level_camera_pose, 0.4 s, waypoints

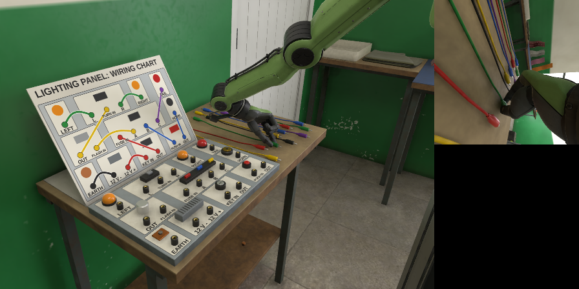R 179 498 962, 53 74 -42, 63 -1 77, 0, tips 15 37 124, 16 59 127, 6 44 73, -10 40 65. Camera 1332, 0 47 88, 100 -1 0
R545624490553574458563499577000t500500500i500500500m500500500r500500500

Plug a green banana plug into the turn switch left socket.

R544623490553573457564499577000t503528487i506468484m500500496r500500496
